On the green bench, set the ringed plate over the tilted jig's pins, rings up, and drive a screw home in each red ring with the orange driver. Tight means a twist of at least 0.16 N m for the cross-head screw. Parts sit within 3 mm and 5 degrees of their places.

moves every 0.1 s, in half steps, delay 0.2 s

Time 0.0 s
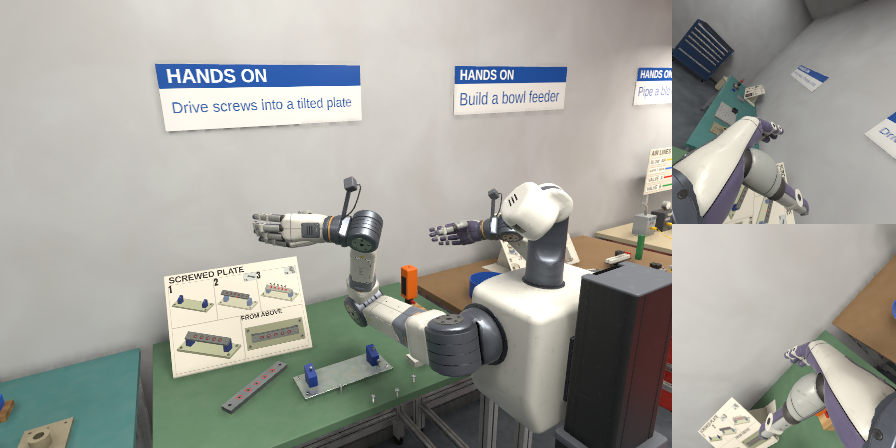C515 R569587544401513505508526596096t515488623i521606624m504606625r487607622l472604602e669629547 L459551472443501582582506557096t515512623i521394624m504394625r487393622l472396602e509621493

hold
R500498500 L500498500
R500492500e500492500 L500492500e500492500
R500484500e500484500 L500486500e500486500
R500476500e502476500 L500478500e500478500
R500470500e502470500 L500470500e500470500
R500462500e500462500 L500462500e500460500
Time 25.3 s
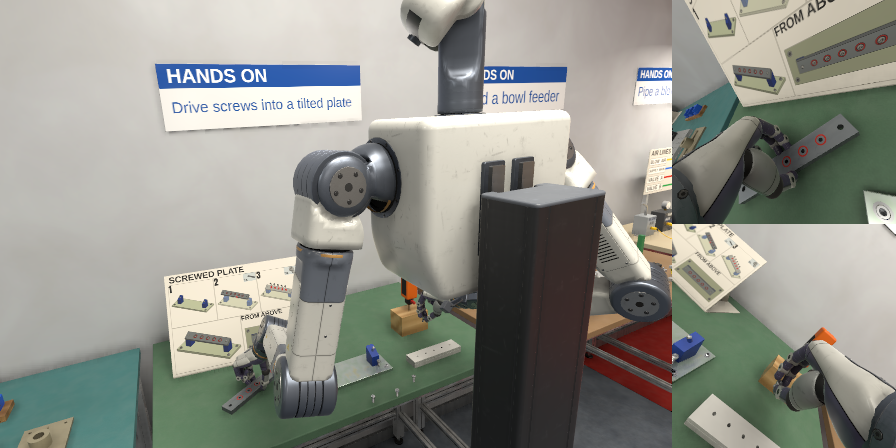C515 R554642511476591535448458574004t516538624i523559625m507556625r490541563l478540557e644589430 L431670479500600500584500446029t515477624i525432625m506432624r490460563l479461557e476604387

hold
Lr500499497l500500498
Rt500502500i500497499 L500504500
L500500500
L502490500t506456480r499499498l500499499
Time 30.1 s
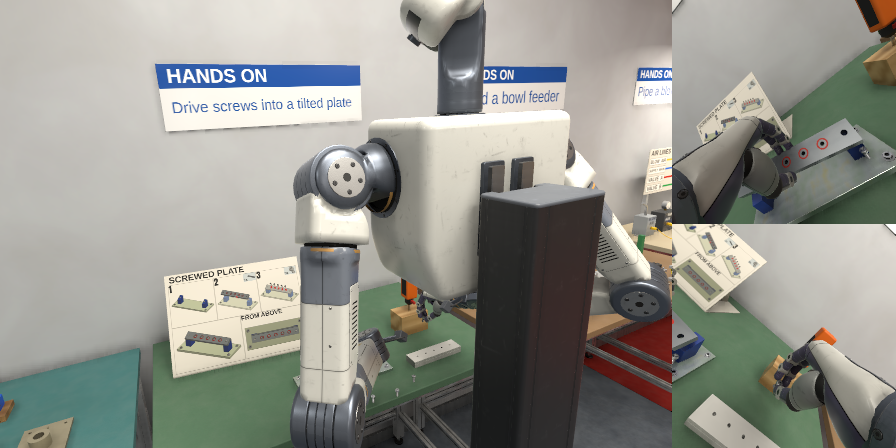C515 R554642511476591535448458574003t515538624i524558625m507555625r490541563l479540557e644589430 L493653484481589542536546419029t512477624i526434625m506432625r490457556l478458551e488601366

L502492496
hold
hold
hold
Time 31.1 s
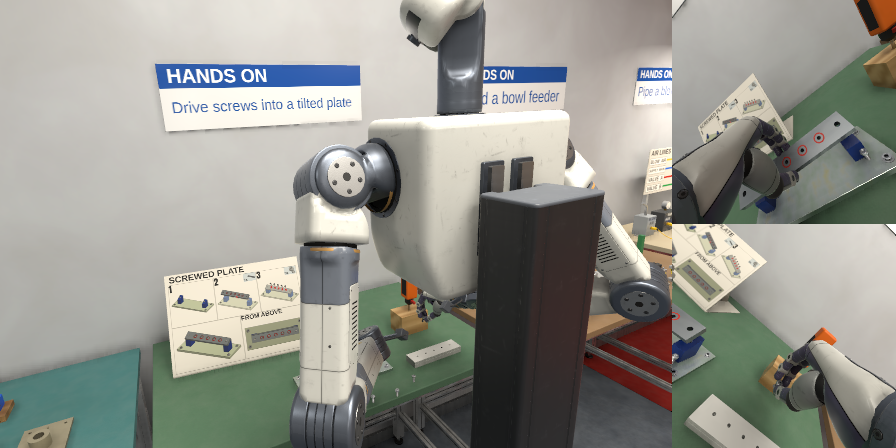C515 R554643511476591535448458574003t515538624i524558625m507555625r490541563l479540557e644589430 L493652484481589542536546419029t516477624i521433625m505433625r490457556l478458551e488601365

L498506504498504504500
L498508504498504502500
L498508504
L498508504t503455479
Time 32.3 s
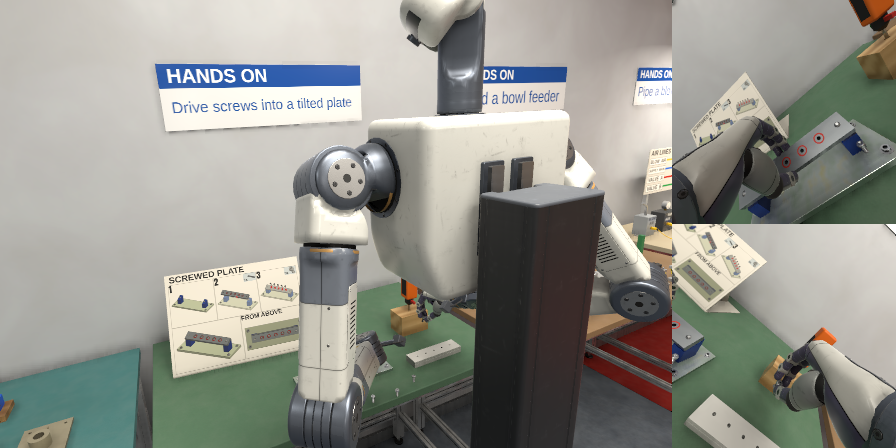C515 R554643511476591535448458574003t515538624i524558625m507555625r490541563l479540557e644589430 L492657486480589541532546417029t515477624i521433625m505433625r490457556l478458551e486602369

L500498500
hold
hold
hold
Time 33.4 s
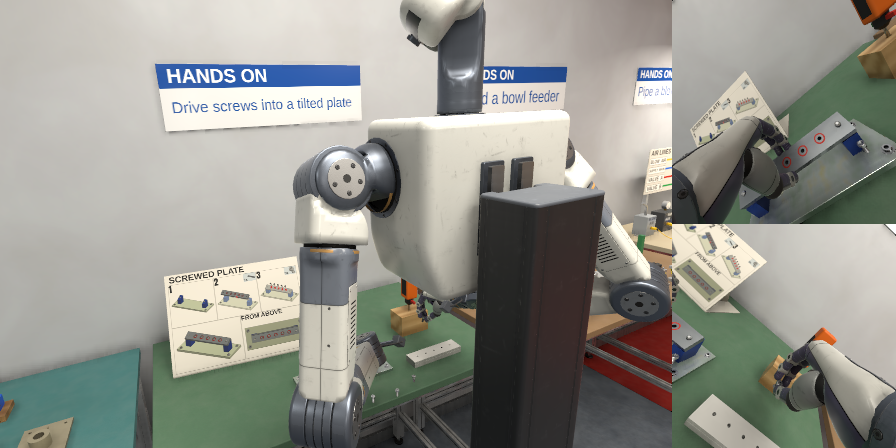C515 R554642511476591535448458574003t515538624i524558625m507555625r490541563l479540557e644589430 L492657486480589541532546417030t515478625i523433626m506433625r490457556l478458551e487602369

Lt500510499i500487500m500487500r500501502l500501501
Li501490500m501490501r500502506l501502505
Lt500504500i502494500r500501504l500501504
Lt500499500m501499500r500503504l500501503
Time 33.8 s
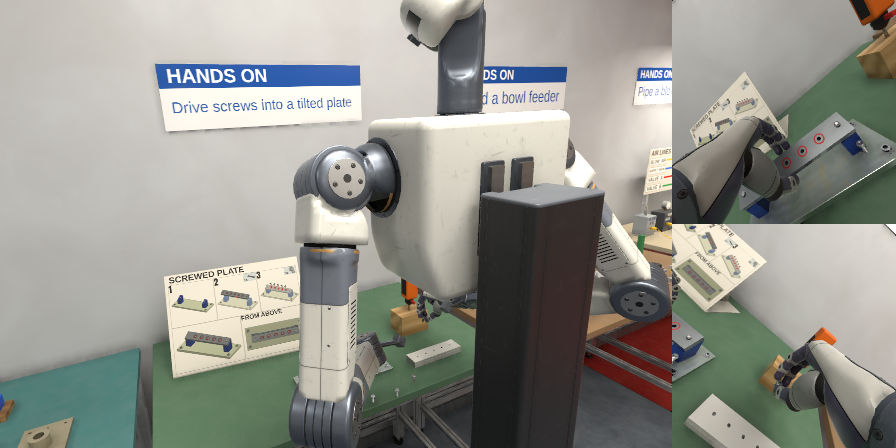C515 R554643511476591535448458574003t515538624i524558625m507555625r490541563l479540557e644589430 L492657486480589541532546417042t515483624i521426626m505427625r490457556l478458551e487602369

Li501501500r500502504l501502503
Lt500498501
Lt500499500l501501503
Lt500499500r500500502
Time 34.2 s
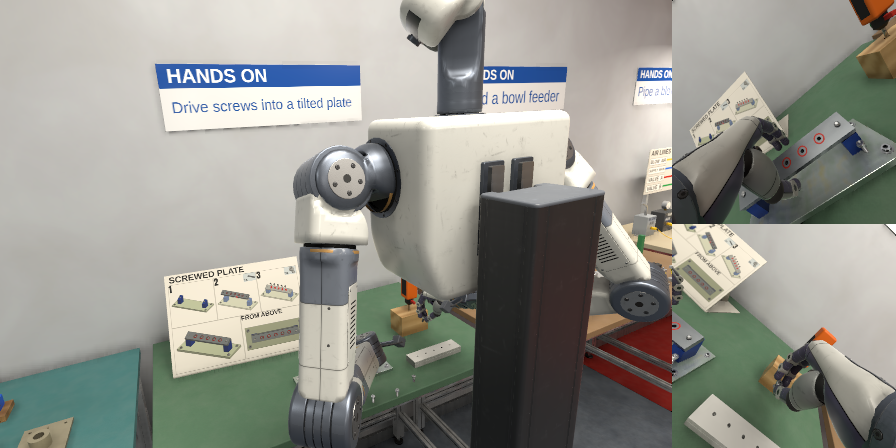C515 R554643511476591535448458574003t515538624i524558625m507555625r490541563l479540557e644589430 L492657486480589541532546417051t515487624i523420626m506421625r490460562l478461556e487602369

hold
Lr500499501l500499501
L502496498r500499501
R498500498 L499488494
R489500493 L495478490
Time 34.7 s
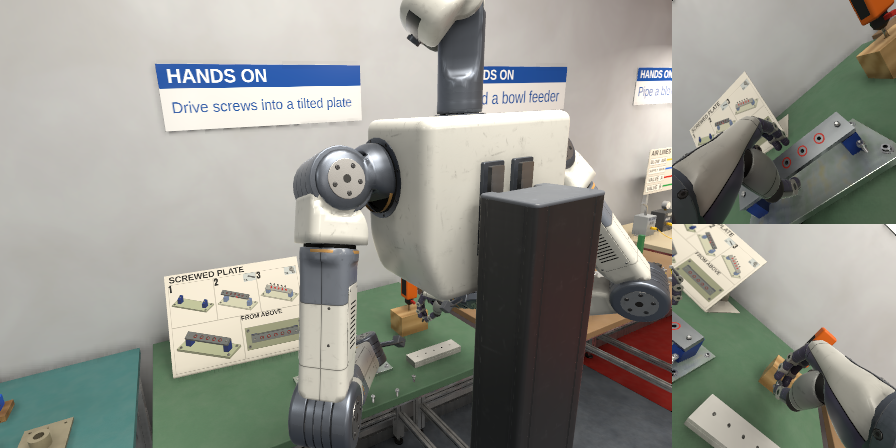C515 R554643511476591535448458574003t515538624i524558625m507555625r490541563l479540557e644589430 L492657486480589541532546417050t515486624i523421626m506421625r490460565l479461559e486602369

R475500486502500500500 L485468487
R454502476504498500500 L465460487
R435504465504496498500 L441456489
R418504457504496498500 L419458493498502500500
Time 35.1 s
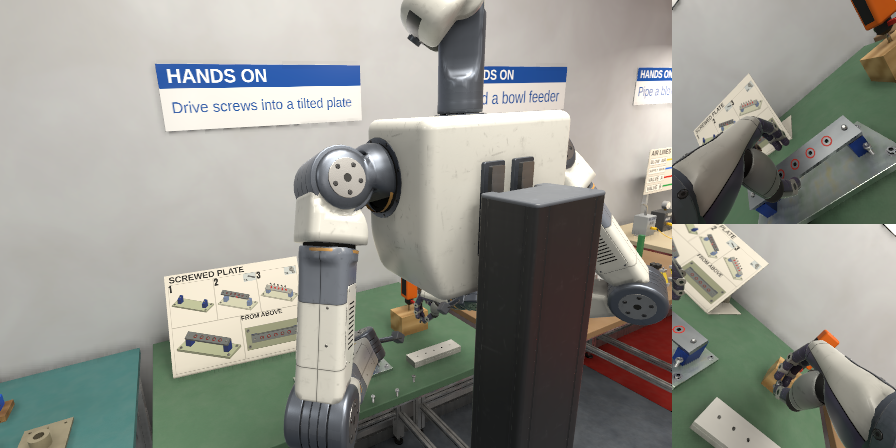C515 R551643509476591535448457574003t515538624i524558625m507555625r490541563l479540557e642590428 L490652484480589541532545417050t515486624i523421626m506421625r490460566l479461559e485601367

R408504452506496497500 L403460496498502498500e411476492
R404504452506496497500e420526461 L398464499e405472494
R403506450506496497500e430522478 L396466499e407468496
R406506452506496497500e444522503 L398468501500500498500
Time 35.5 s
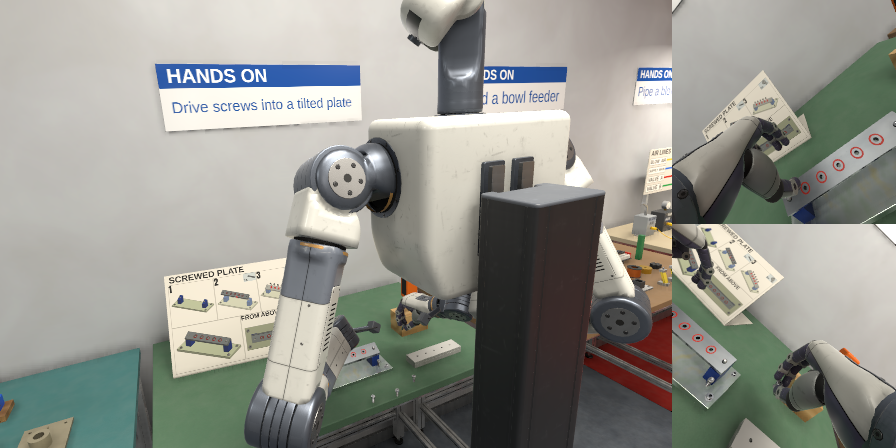C515 R535644501477590538445456571003t515538624i524558625m507555625r490541563l479540557e630595421 L474644483481589540531544416050t515486624i523421626m506421625r490460566l479461559e473598363

R406506452504496498500e452522522 L394468503
R406508452504496500500e455522538 L396470503
R404508452504496500500e452522548 L394470503
R406510452506496497500e441520535 L394472501500500498500
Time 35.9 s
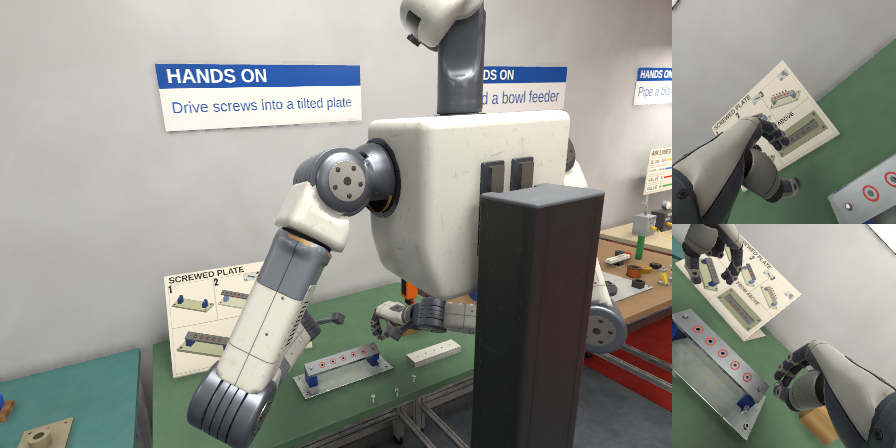C515 R516645491477589540443455568003t515538624i524558625m507555625r490541563l479540557e617600420 L453638483482590540532544416050t515486624i523421626m506421625r490460566l479461559e455591363

R406510454506494497500 L394474501
R404514454506494497500 L394474501
R406516458506494497500e417504497 L394472503
R417518465e430506524 L394472503498500498500
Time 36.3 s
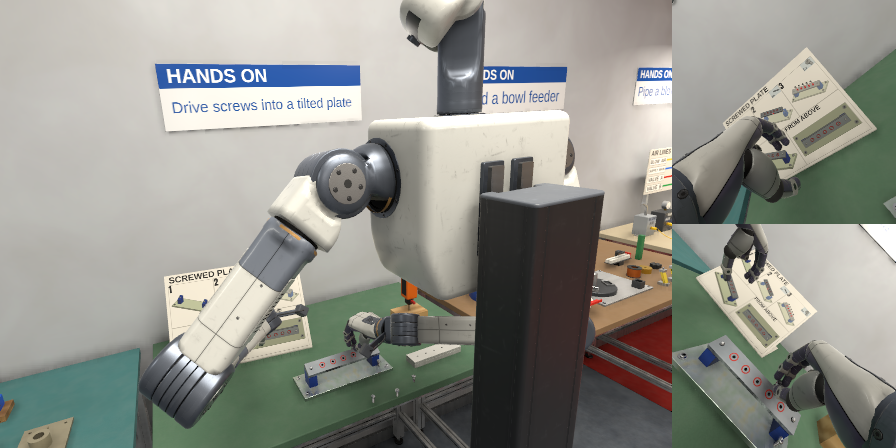C515 R497647482477587543440452564003t515538624i524558625m507555625r490541563l479540557e605604426 L432632484483590540532544416050t515486624i523421626m506421625r490460566l479461559e440581363

R431518474504496500500e444506545 L396474503
R453516486e459504542 L408478504
R471512492502498500500e474502526 L424482503500500498500
R488506497e487500513 L446486501
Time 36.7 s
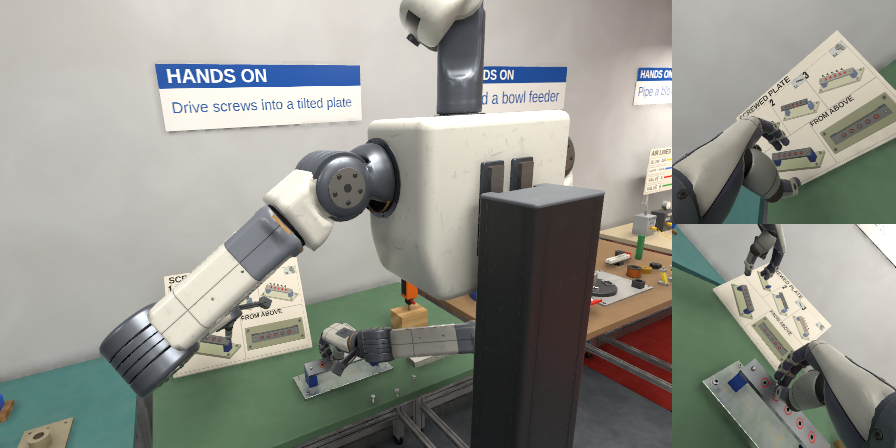C515 R481650476477586546438451561003t515538624i524558625m507555625r490541563l479540557e591605430 L411627484484590539532543415050t515486624i523421626m506421625r490460566l479461559e429569365

L466490499
L484494499
hold
hold
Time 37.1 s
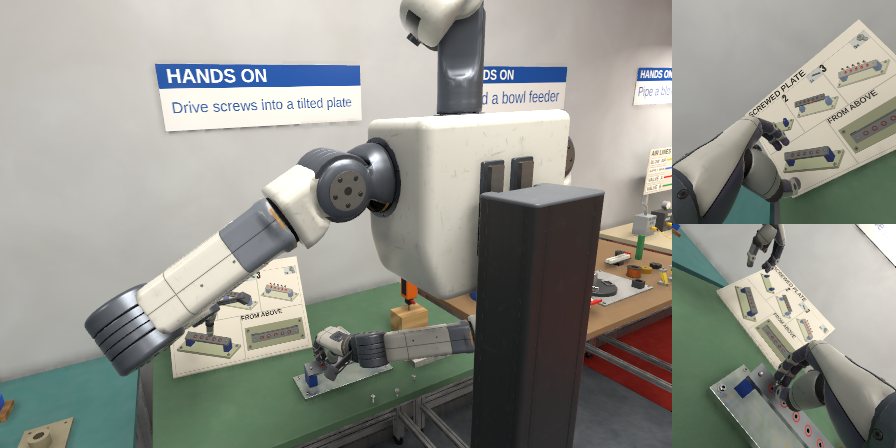C515 R479651475477586546438451561003t515538624i524558625m507555625r490541563l479540557e587605433 L401625484484591539533542415050t515486624i523421626m506421625r490460566l479461559e423563367

hold
hold
R500502500
R500506502e502502518
R501508506e500502526
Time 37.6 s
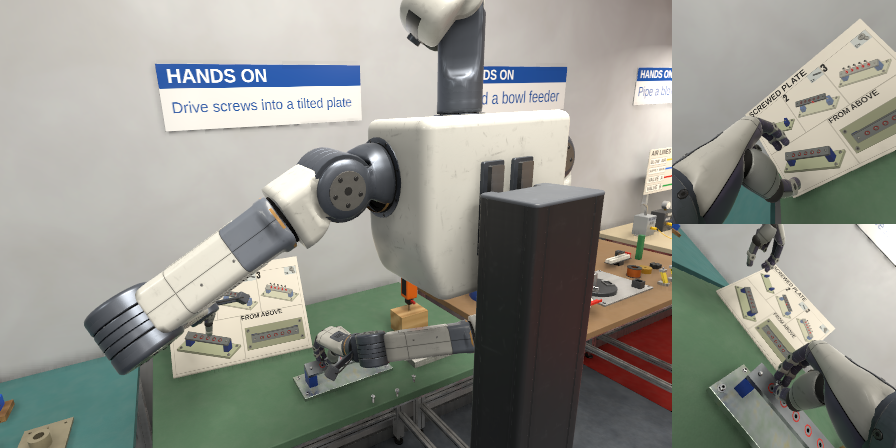C515 R479651475477586546438451561003t515538624i524558625m507555625r490541563l479540557e587605433 L401625484484591539533542415050t515486624i523421626m506421625r490460566l479461559e423563368

R499510508502498500500e500502528
R498508504e500502522
R498506502e500502520
R500502500e499500512
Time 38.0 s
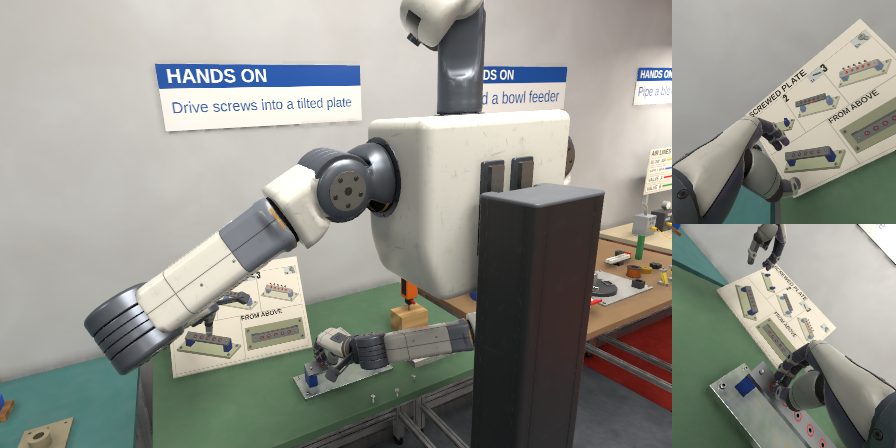C515 R479653476476585546437450560003t515538624i524558625m507555625r490541563l479540557e587605437 L401625484484591539533542415050t515486624i523421626m506421625r490460566l479461559e423563368

Re499500506
hold
hold
R498504502
